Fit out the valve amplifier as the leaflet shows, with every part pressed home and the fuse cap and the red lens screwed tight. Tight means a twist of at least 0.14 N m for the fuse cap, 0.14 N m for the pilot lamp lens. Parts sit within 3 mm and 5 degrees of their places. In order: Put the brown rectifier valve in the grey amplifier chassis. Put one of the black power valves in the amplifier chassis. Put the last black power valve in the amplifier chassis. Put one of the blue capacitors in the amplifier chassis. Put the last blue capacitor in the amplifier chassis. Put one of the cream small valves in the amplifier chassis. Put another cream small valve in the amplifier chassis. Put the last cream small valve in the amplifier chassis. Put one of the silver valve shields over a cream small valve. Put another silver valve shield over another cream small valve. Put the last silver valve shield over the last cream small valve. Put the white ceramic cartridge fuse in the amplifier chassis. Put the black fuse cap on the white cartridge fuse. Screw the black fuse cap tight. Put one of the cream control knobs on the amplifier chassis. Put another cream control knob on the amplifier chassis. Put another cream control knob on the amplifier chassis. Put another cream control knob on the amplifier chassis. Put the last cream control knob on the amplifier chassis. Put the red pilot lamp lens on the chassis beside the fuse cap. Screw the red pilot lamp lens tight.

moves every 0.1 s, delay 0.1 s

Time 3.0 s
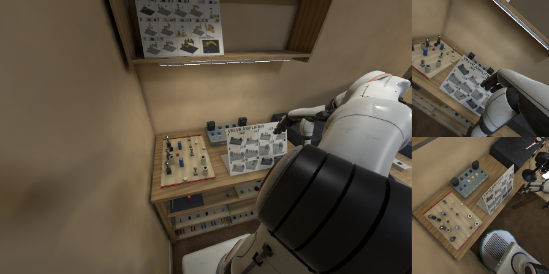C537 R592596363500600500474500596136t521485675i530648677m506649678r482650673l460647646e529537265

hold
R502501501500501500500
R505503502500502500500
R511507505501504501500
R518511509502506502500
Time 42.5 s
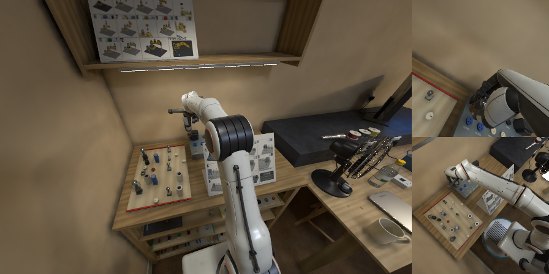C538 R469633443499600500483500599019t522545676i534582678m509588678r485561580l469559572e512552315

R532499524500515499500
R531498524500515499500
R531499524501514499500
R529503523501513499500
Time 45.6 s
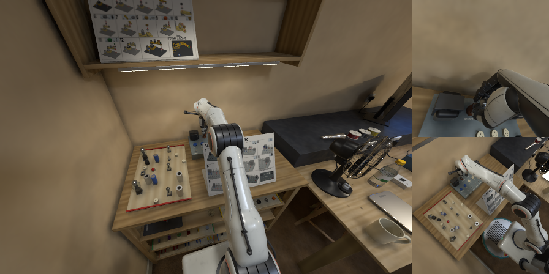C538 R494651468500600500521500598019t522545676i534582678m509588678r485561579l469559572e512569335

R501499499t502521494i498492498m499488495
hold
hold
Ri498492497
hold
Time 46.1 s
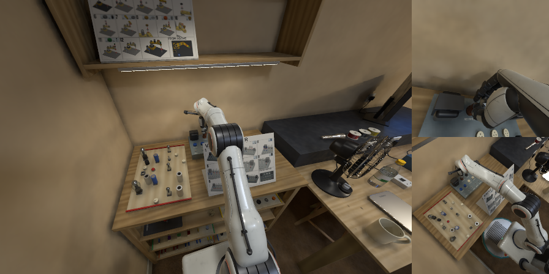C538 R495651467500600500521500598019t522545676i534582678m509588677r485561579l469559572e514569334

hold
Rt501521493
R501501499t501522493m500487494
R500502499i498491497
Rt501524492m500486494
R500503499t502527491i497489496m499485494
Rt502530489i497488495m499483492
Rt502532488i497487495
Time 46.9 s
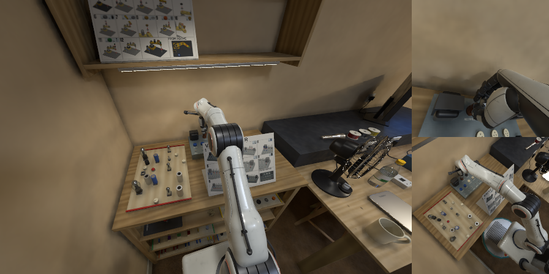C538 R494651469500600500521500598018t522545676i534582678m509588677r485561579l469559572e512569335

R501502499
R501501499
hold
R501500498
hold
R501499498
R499499498
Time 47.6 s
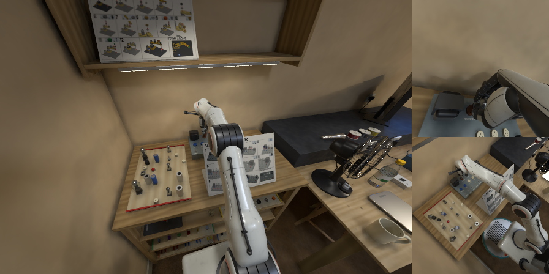C538 R495651467500600500521500598018t521546676i534582678m509588677r485561579l469559572e514569334

Rt502529490i498488496m500483493
R499501500t501522493i498492497m500487494
hold
R500502499t501523493i498491497m499486494
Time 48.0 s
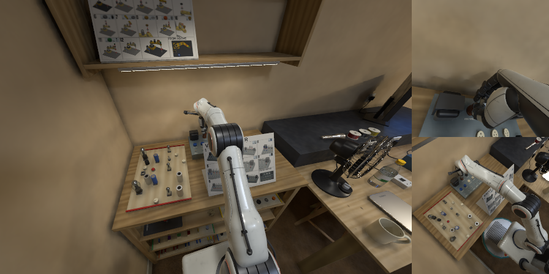C538 R495651467500600500521500598018t521546676i534582678m509588677r485561579l469559572e514569334

R501503499t502527491i498489496m499484493
R501502500t502530490i498487496m499483493
R500501501t502531488i497487495m499482492
hold
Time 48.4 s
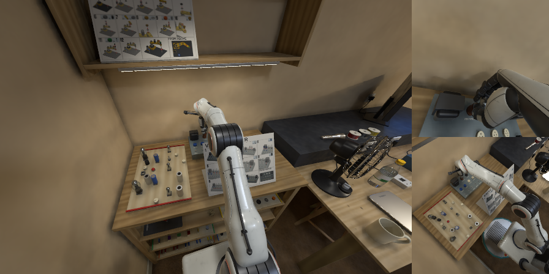C538 R493651469500600500521500598018t521546676i534581678m509588677r485561579l469559572e512569335

R501500500t502531489
R503499500
R502500500
R502499499t502525492i498490497m500485494
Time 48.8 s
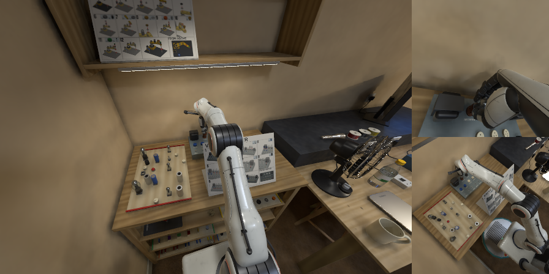C538 R495651468500600500521500598018t521546676i534581678m508588677r485561579l469559572e514570334

Rt501523493i498491497m500486494
R501500499
R501501499t501522493i498491497
R501502499
R500503499t502525492i498490497m500485494
R500503498t502528490i498488496m500484493
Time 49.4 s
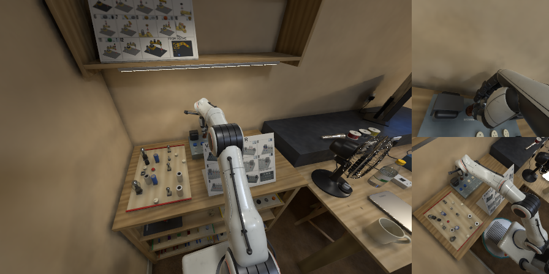C538 R494651469500600500521500598018t521545676i534582678m508588677r485561579l469559572e513570335

R501503498t502531489i497487495m500482492
R501502498i497487495
R501501497
hold
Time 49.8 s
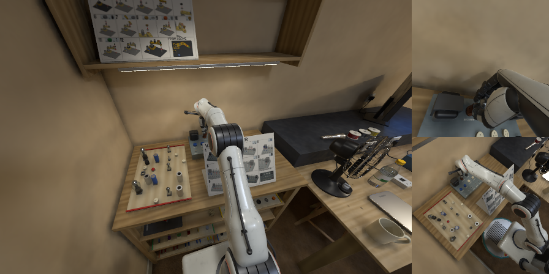C538 R494651469500600500521500598018t521546676i534581678m509588677r485561579l469559572e513569335

R501500496
R500500496
R499500498
R499499499
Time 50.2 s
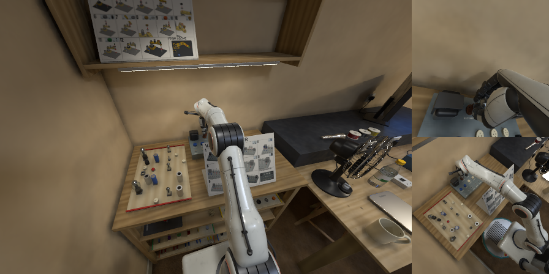C538 R496651467500600500521500598018t521546676i534581678m509588677r485561579l469559572e514569333

R499499499
R499500499t503529490i498489496m499483493
R500501499t502522493i498492497m499487495
R501502499t502524492m499486494
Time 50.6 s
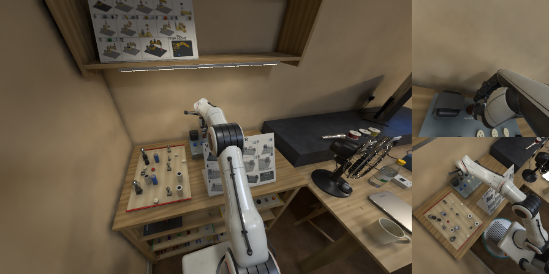C538 R495651467501600500521500598018t521546676i534581678m509588677r485561579l469559572e514569334

R501503500t502527491i498490496m499484493
R501503499t503530490i498488496m499483493
R500501498t503531488m499482492
R499501499t503531489i497488496
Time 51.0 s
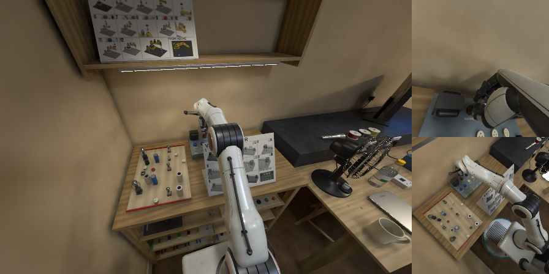C538 R494651468500600500521500598018t521546676i534581678m509588677r485561579l469559572e513569335

R499501499
R499500499
hold
R499499499
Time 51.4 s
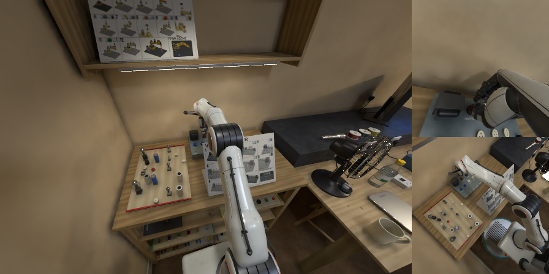C538 R495651467501600500521500598017t521546676i534581678m508588677r485561579l469559572e514569334

R499498501
R500499501t502529490i497489496m500483493
R501500500t502522493i498492497m500486494l500500499
R501502499
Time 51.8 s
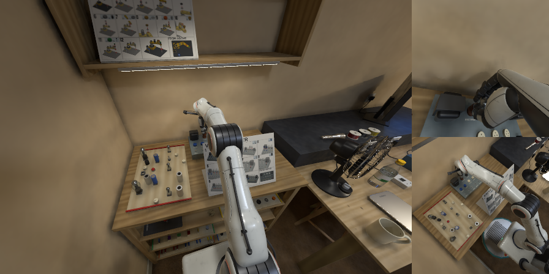C538 R494651468500600500521500598018t521546676i534581678m508588677r485561579l469559572e514570334

R501503499l501500500
Rt502525492i498490497m500485494
Rt502528490i497489496m500483493
Rt503531489i497487495m499482492
R501502500
hold
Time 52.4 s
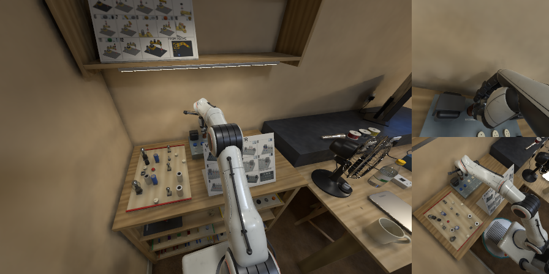C538 R493651469500600500521500598018t521546676i534581678m509588677r485562579l469559572e512570335

R502501500
R503500501
hold
R503499501
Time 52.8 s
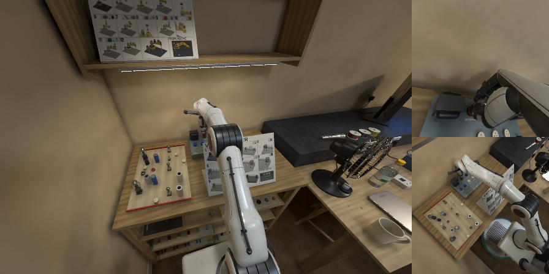C538 R495651468500600500521500598017t521546676i534581678m508588677r485562579l469559572e514570335

R503499500
R502500499
R500501497t502528490i498489496m500484493
R500502498t501522493i498492497m500486494
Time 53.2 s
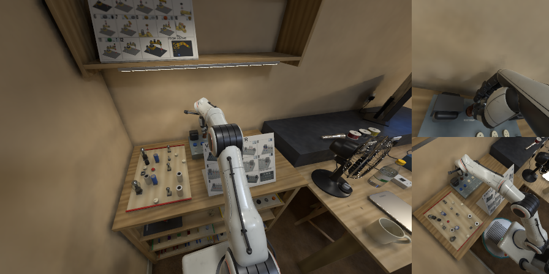C538 R495651468500600500521500598017t521546676i534581678m508588677r485562579l469559572e514570335

Rt501525492i498491497m500485494
R500503499t502528490i497489496m500483493
Rt502531488i497488495m499482492
R501502499m499482492
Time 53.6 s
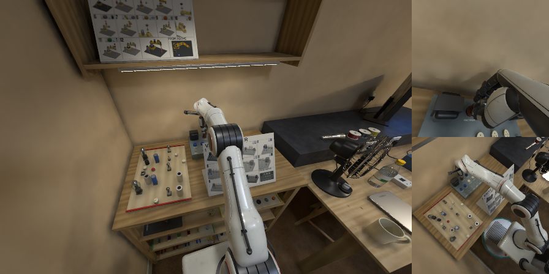C538 R494651469500600500521500598017t521546676i533581678m508588677r485562579l469559572e512570335

R502501499t502531489
hold
R502500498
R503500497
R502500498
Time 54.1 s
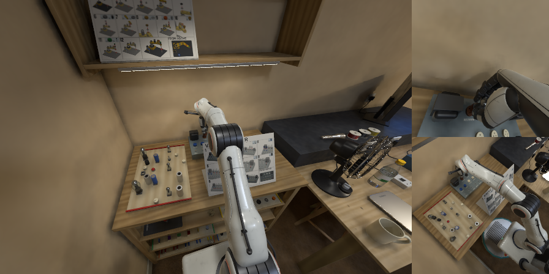C538 R496651468500600500521500598017t521546676i533581678m508588677r485562579l469559572e514570334

R501499498
R501499498
R500501498t502529490i498489496m500483493
R500502499t501521493i498492497m500486494
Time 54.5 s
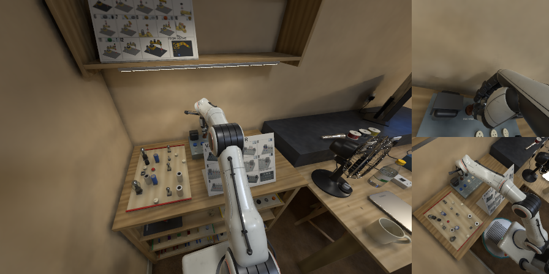C538 R496651467500600500521500598017t521546676i533581678m508588677r485562579l469559572e514569334

Rt501525492i498491497m500485494
R500502500t502528490i498489496m500483493
R500502499t502531489i498488496m500482492
R500501497m499482492
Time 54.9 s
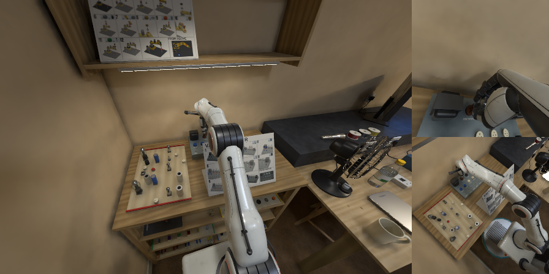C538 R494651469501600500521500598018t521546676i534581678m509588677r485562579l469559572e513569335

hold
R499500497
R499499497
R499500498
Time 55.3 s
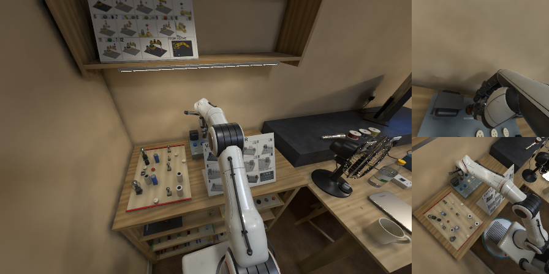C538 R496651467501600500521500598017t521546676i534581678m509588677r485562579l469559572e514569334

R499499499
R499498499
R499500499
R500501499
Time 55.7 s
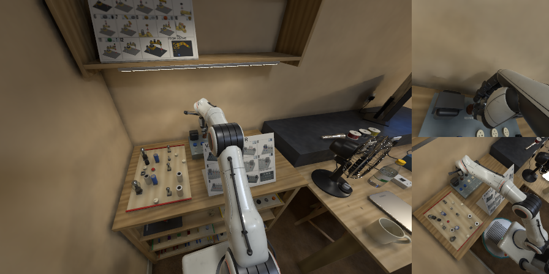C538 R495651467501600500521500598017t521546676i534581678m509588677r485562579l469559572e514569333

hold
R501502499
R501503499
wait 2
R500501499
hold
R499501499
R498500500
hold
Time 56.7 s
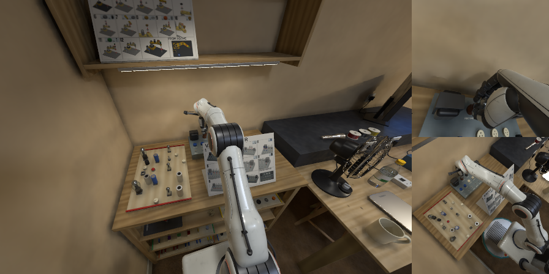C538 R495651467501600500521500598017t521546676i534581678m509588677r485562579l469559572e514569334

R499499499
R500499499
R500500500
R500501500
hold
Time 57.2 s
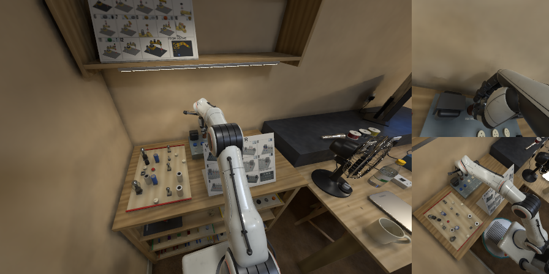C538 R494651467501600500521500598017t521546676i534581678m509588677r485562579l469559572e514569334

R500502499
R501503499
hold
hold
R501502499
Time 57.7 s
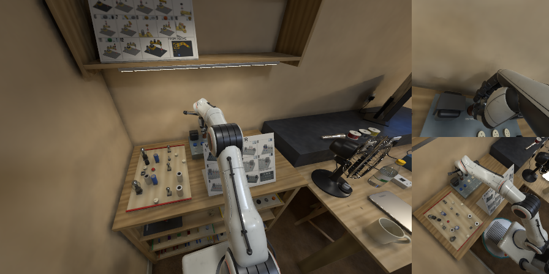C538 R493651468501600500521500598017t521546676i534580678m508588677r485562579l469559572e512569335

R501502500
R501501501
R502499501
R502500499
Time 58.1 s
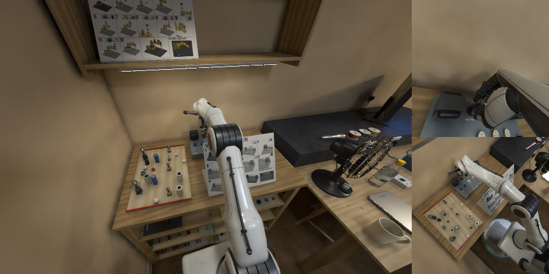C538 R494651468500600500521500598017t521546676i534580678m509588677r485562579l469559572e514570334

R501501498
R501502499
hold
R501503499
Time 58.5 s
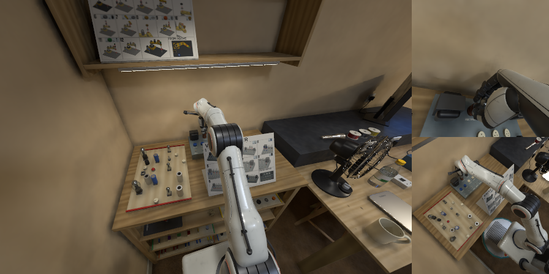C538 R494651468500600500521500598017t521546676i534580678m509589677r485562579l469559572e514570334

R501503500
R502502501
R502501500
R501502499
R501502498
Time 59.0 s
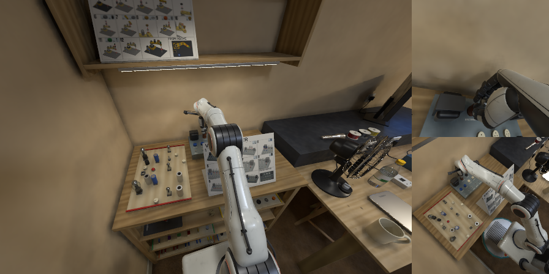C538 R493651469500600500521500598017t520546676i534580678m509589678r485562579l469559572e512570336

R501503499t505531489i497489496m499481491
R501503499
R501504499
R501504499499499500500
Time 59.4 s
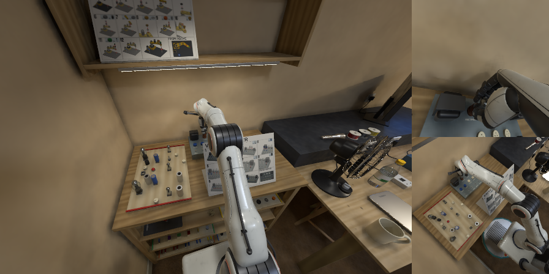C538 R493652469500600500520500598017t519546676i534580678m508589678r485562579l469559572e512570335

R501505499
R501506499498499500500
R501506499498498500500
R501505499498498500500
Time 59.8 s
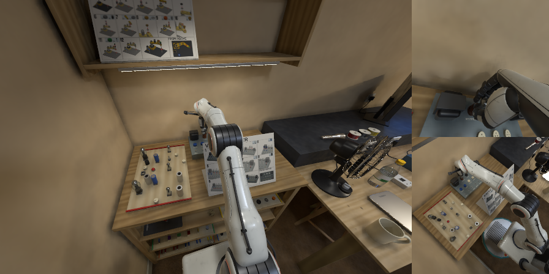C538 R493652469500600498519502598017t520546676i533580678m508589677r485562579l469559572e512571336

R502505498499498500500
R501506498499498500500
hold
R501506498499499499500
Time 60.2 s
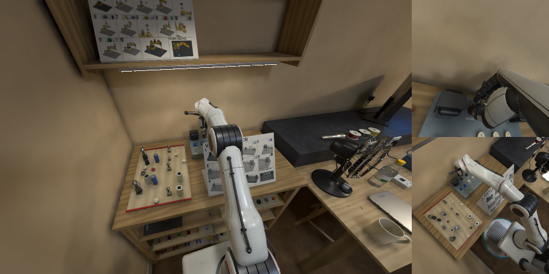C538 R493653469500600497515503599017t520546676i533580678m508589677r485562579l469559572e513571337

R502507498
hold
R501507498
R501508498
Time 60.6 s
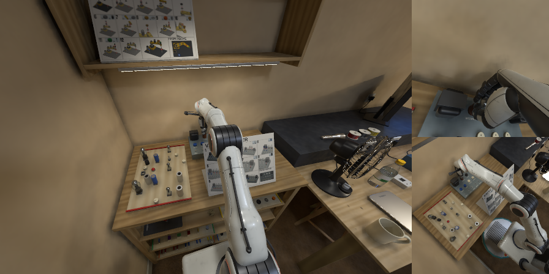C538 R493653469501600497514503599017t520546676i533580678m508589677r485562579l469559572e513572337

hold
hold
R502508498499500499500
R502507498t506531489
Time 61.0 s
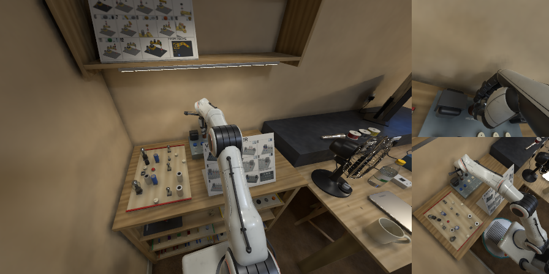C538 R492653469501600497514503599017t520546676i533580678m508588677r485562579l469559572e513572337

R501506498
hold
R502505498
R502504498499501500500
hold
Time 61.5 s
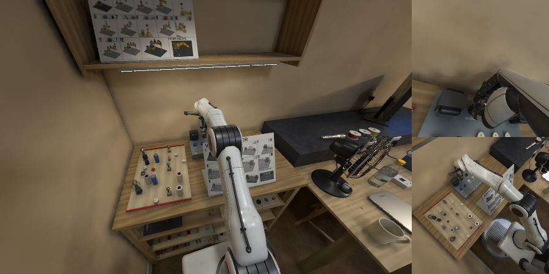C538 R494653468502600496513503599017t521546676i533580678m508588677r485562579l469559572e514572336

hold
hold
R501504498
R501505498
R501499499500500500500
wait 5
R501499498501500501500
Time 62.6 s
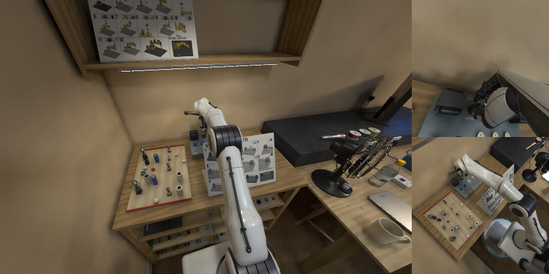C538 R494653468502600496513504599017t521546676i533580678m508588677r485562579l469559572e514572336

R502499498502500502500
R502499498502501502500
R502499498501501502500
R502499498501500502500
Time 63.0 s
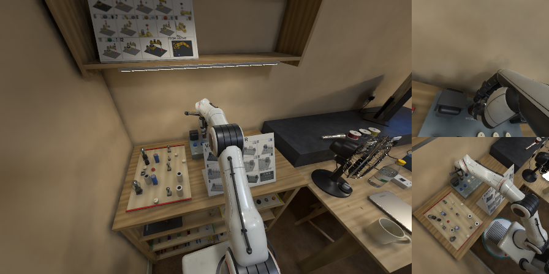C538 R494653467500600498513502599017t521546676i534580678m508588677r485562579l469559572e515570335

R502499498501500502500
R502500499
R501501499
R501502499
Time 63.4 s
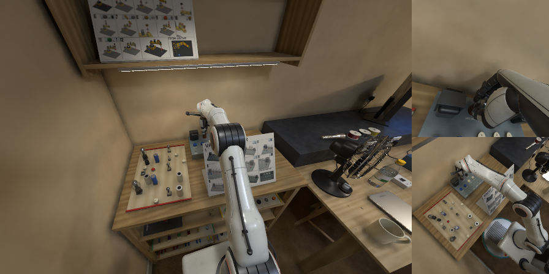C538 R494653467497600499513501599017t521546676i533580678m508588677r485562579l469559572e516569334

hold
R501503499
R501504499
hold
R501505499
R500506499
hold
R501507498
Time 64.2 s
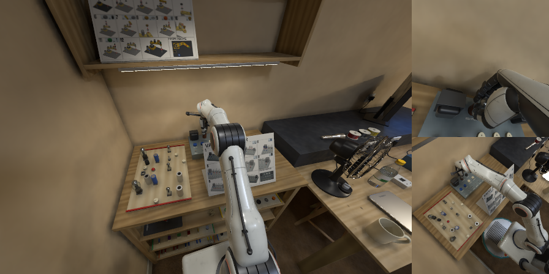C538 R493653469497600500513501599017t521546676i533580678m508588677r485562579l469559572e514569335

R501508498
hold
R501509499
hold
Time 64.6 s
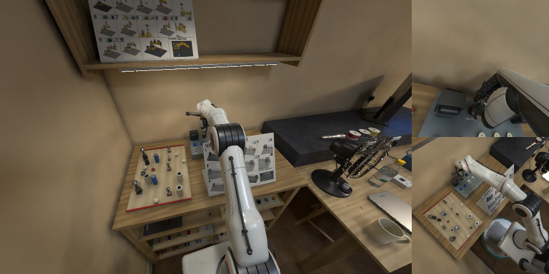C538 R493653469497600500513501599017t521546676i533580678m508588677r485562579l469559572e514569336

R501510498
R501510498
R501511498
hold
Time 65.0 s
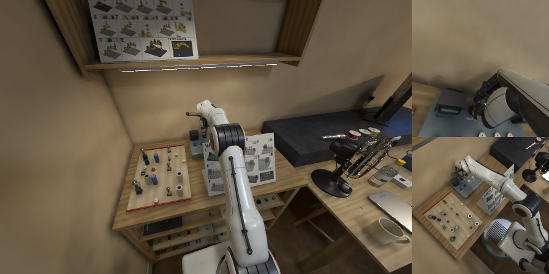C538 R495655468497600500512501599017t521546676i533580678m508588677r485562579l469559572e517571335

R501509498
R501510499
hold
R501511498
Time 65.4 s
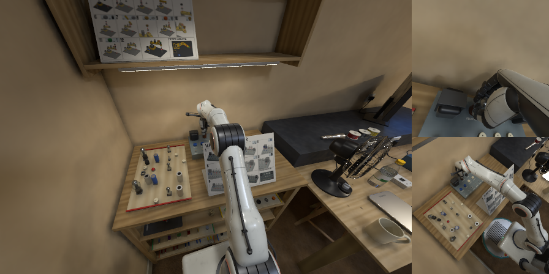C538 R495656468497600500512501599017t521546676i533580678m508588677r485562579l469559572e517571335

R501512498
Rt503531489i497487495m500485495
R502513499
hold
R501500500500500500500
R501500499
